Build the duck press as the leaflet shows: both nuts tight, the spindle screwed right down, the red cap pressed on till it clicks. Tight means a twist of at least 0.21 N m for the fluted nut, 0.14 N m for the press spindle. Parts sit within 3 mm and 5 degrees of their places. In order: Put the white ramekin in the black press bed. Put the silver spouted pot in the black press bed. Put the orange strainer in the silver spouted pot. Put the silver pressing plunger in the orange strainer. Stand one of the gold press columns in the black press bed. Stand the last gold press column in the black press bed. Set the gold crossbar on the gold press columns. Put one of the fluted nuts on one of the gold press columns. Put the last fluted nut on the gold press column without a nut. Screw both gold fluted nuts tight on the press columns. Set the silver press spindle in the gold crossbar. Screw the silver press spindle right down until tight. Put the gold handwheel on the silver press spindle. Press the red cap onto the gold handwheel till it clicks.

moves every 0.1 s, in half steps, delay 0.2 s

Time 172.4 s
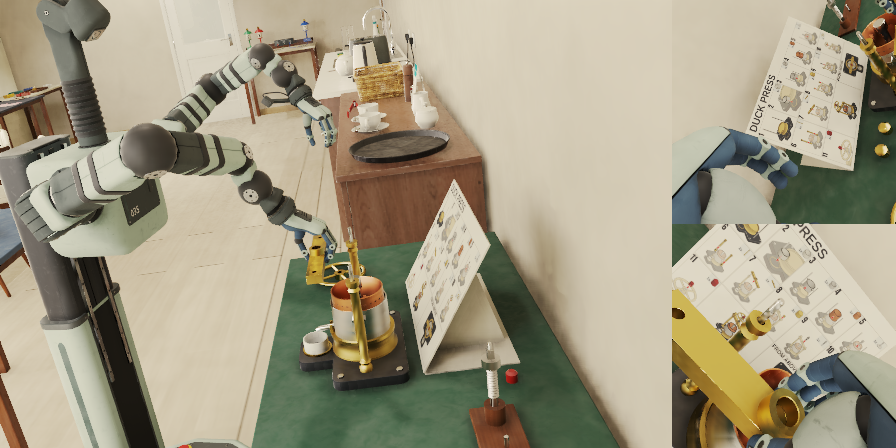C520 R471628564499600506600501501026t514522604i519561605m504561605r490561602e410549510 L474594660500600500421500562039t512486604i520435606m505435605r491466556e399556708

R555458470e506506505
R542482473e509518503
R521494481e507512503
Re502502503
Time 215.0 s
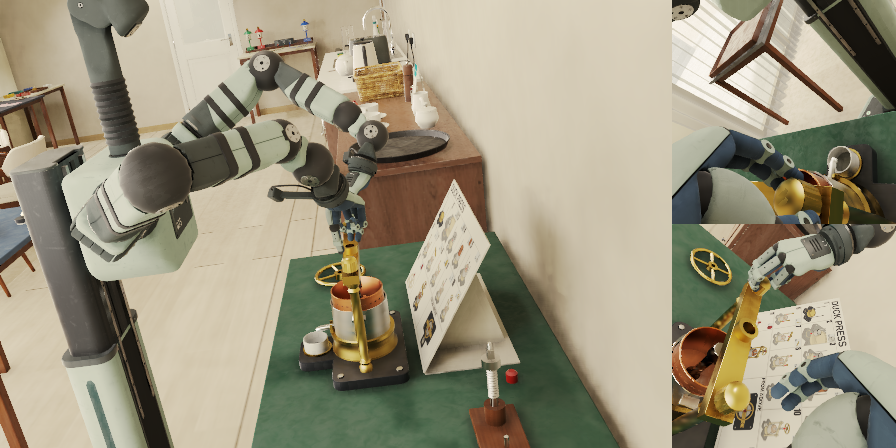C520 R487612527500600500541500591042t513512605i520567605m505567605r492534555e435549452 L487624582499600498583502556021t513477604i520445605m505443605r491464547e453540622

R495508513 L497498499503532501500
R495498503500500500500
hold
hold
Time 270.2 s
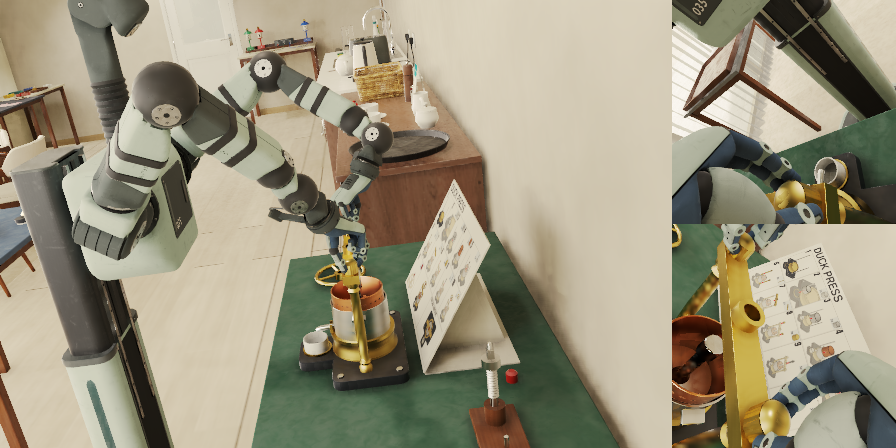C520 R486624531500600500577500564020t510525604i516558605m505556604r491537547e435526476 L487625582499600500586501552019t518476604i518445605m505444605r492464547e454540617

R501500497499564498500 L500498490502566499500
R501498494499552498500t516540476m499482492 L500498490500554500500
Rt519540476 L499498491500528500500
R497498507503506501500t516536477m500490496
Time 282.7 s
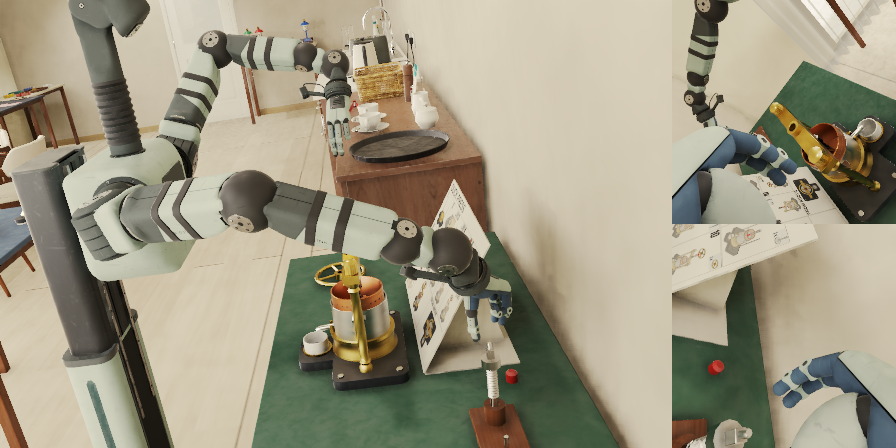C520 R541639484500600500571500570051t513508604i520571605m505571606r491534556e457568472 L486588617500600500498500600044t513489605i520433605m506432605r492466556e416526655

L494504538500464500500
L494504538500464500500
L495504532500464500500e477524533
L497504531500464500500e486552553
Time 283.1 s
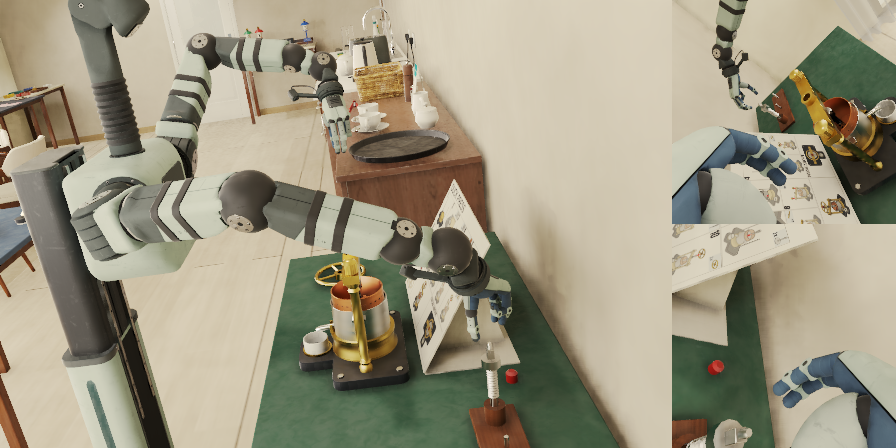C520 R541639484500600500571500570051t513508604i520571605m505571606r491534556e457568472 L486589625500600500470500595044t513489605i520433605m506432605r492466556e409527659

L498506536502464499500e490562556
L497506541502464499500e492556544
L497506541501464502500e494548533
L498506536501466502500e497540524
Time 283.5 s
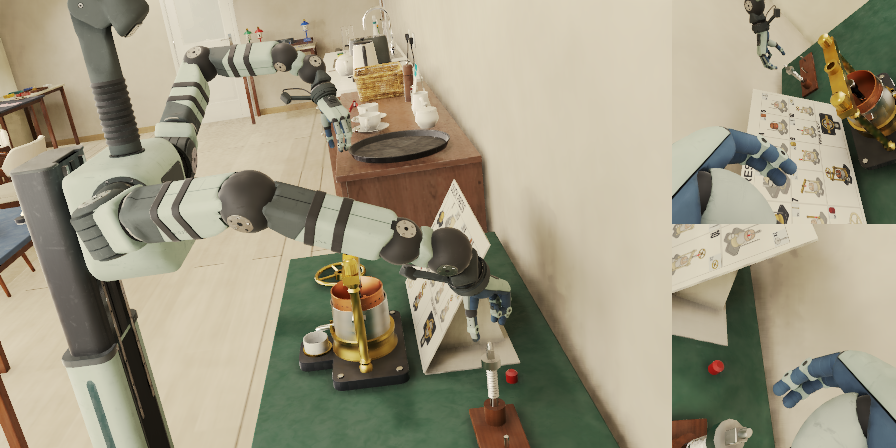C520 R541639484500600500571500570051t513508604i520571605m505571606r491534556e457568472 L486591634501600500442501581044t513489605i520433605m506432605r492466556e404539671

L501506533500464500500e497538521
L501506533502464499500e497534517
L502508535503464501500e499528513
L502506535500464500500e501528512
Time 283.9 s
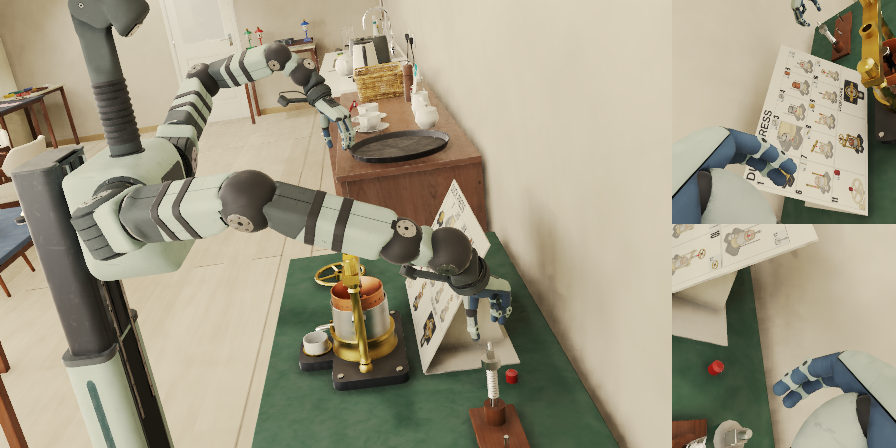C520 R541639484500600500571500570051t513508604i520571605m505571606r491534556e457568472 L486592642500600499424501565044t513489605i520433605m506432605r492466556e403549676

L503506532500466500500e502526511
L500504517500480500500e505514504
L498500504e504502499
Le506498498
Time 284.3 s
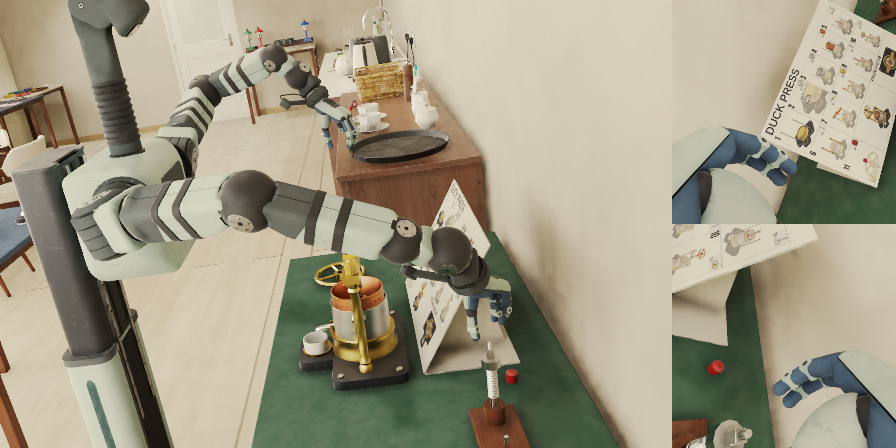C520 R541639484500600500571500570051t513508604i520571605m505571606r491534556e457568472 L487594649500600500410500543044t513489605i520433605m506432605r492466556e402555679

hold
hold
hold
hold
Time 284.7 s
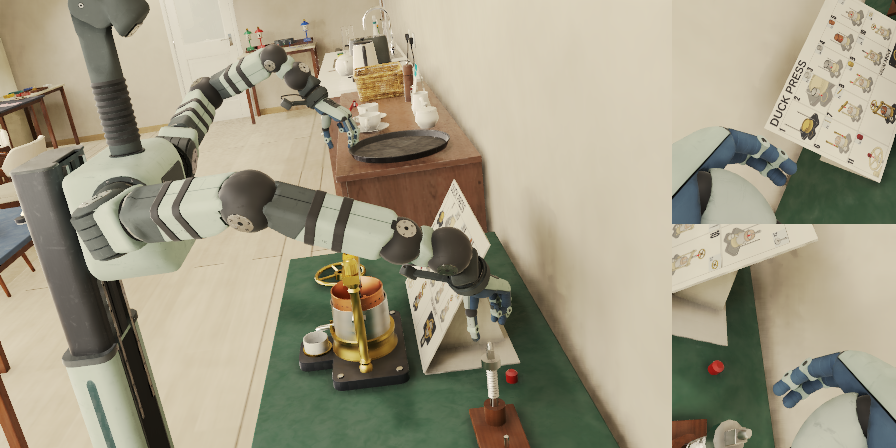C520 R541639484500600500571500570051t513508604i520571605m505571606r491534556e457568472 L487594649500600500410500543044t513489605i520433605m506432605r492466556e403555679

hold
R496498498 L498498497
hold
L496498498
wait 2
R497518495
R495536493
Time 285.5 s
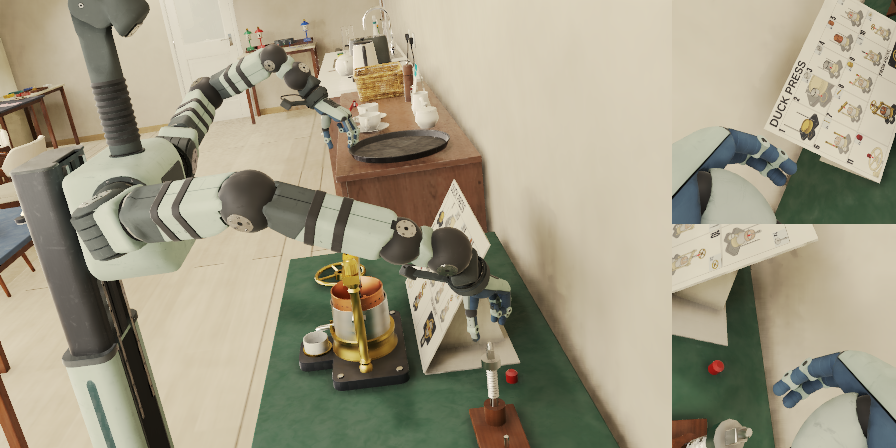C520 R541639484500600500571500570051t513508604i520571605m505571606r491534556e457568472 L487594649500600500410500543044t513489605i520433605m506432605r492466556e402555679

R497540495
R498536497
R499532498
R497530499
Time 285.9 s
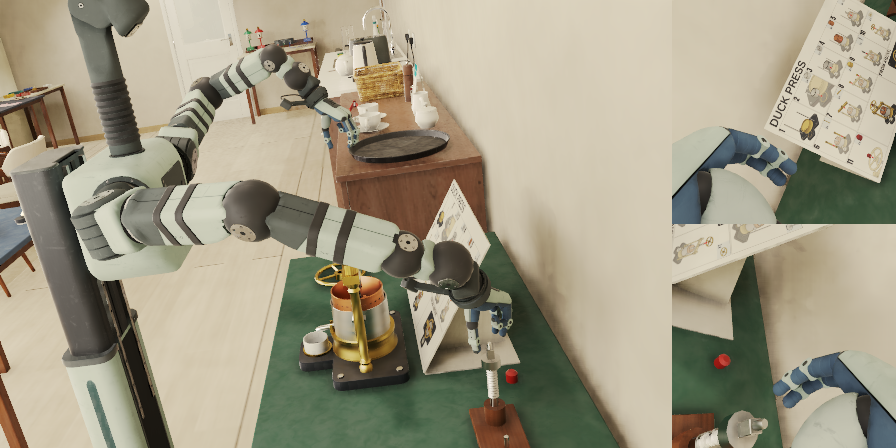C520 R541647483500600500571500570051t513508604i520571605m505571606r491534556e457575472 L487594649500600500410500543044t513489605i520433605m506432605r492466556e402555679

R497532499
R499530498
R497518499
hold
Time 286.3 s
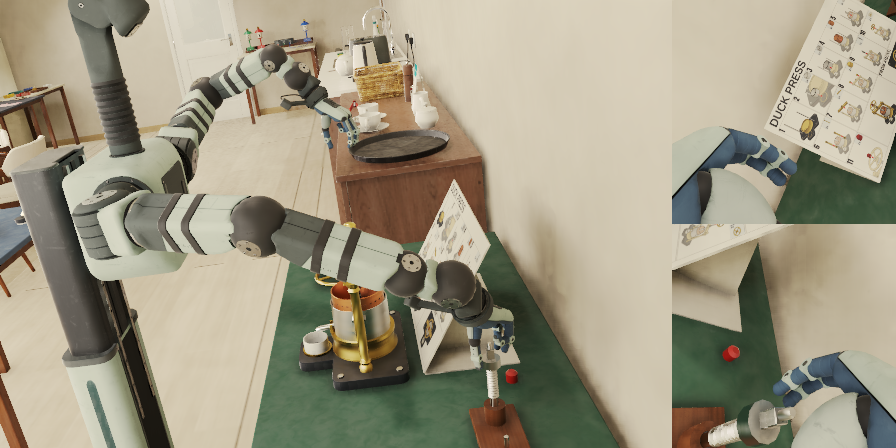C520 R541654483500600500571500570051t513508604i520571605m505571606r491534556e458582473 L487594649500600500410500543044t513489605i520433605m506432605r492466556e402555679

hold
hold
R497498502
R496498505
hold
